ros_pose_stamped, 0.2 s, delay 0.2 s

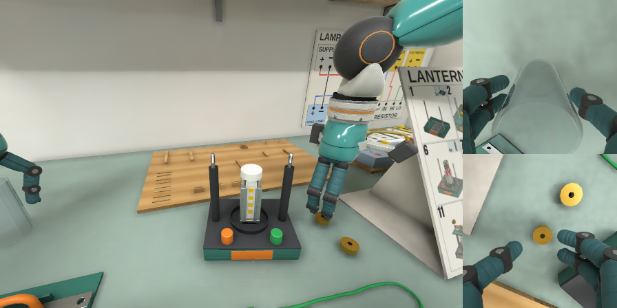R 408 -262 868, 0 0 -100, -56 83 0, 38, tips 0 -28 146, 12 27 147, -12 27 147. L 529 275 871, 0 0 -100, 76 -65 0, 66, tips 0 42 146, 12 -41 146, -12 -41 147. Base. Head -16 24. Camera 197 -25 1078, 88 -25 -41, -27 -96 0
right_pose: {position: {x: 0.4080, y: -0.2623, z: 0.8678}, orientation: {x: -0.291, y: 0.957, z: 0.001, w: 0.001}}
right_gripper: {position: 0.0378}
right_thumb: {thumb_x: 0.0000, thumb_y: -0.0280, thumb_z: 0.1456}
right_index: {index_x: 0.0115, index_y: 0.0269, index_z: 0.1467}
right_middle: {middle_x: -0.0115, middle_y: 0.0269, middle_z: 0.1466}
left_pose: {position: {x: 0.5289, y: 0.2752, z: 0.8713}, orientation: {x: 0.908, y: 0.420, z: -0.001, w: 0.001}}
left_gripper: {position: 0.0656}
left_thumb: {thumb_x: 0.0000, thumb_y: 0.0417, thumb_z: 0.1457}
left_index: {index_x: 0.0115, index_y: -0.0409, index_z: 0.1465}
left_middle: {middle_x: -0.0115, middle_y: -0.0410, middle_z: 0.1469}
base: {forward: 0.0000, left: 0.0000, turn_left: 0.000}
head: {pan: -0.278, tilt: 0.419}

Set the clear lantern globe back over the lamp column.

right_pose: {position: {x: 0.4079, y: -0.2622, z: 0.8678}, orientation: {x: -0.291, y: 0.957, z: 0.001, w: 0.001}}
right_gripper: {position: 0.0384}
right_thumb: {thumb_x: 0.0000, thumb_y: -0.0286, thumb_z: 0.1455}
right_index: {index_x: 0.0115, index_y: 0.0274, index_z: 0.1471}
right_middle: {middle_x: -0.0115, middle_y: 0.0274, middle_z: 0.1470}
left_pose: {position: {x: 0.5289, y: 0.2753, z: 0.8716}, orientation: {x: 0.908, y: 0.420, z: -0.001, w: 0.001}}
left_gripper: {position: 0.0496}
left_thumb: {thumb_x: 0.0000, thumb_y: 0.0332, thumb_z: 0.1457}
left_index: {index_x: 0.0115, index_y: -0.0323, index_z: 0.1465}
left_middle: {middle_x: -0.0115, middle_y: -0.0324, middle_z: 0.1469}
head: {pan: -0.277, tilt: 0.418}
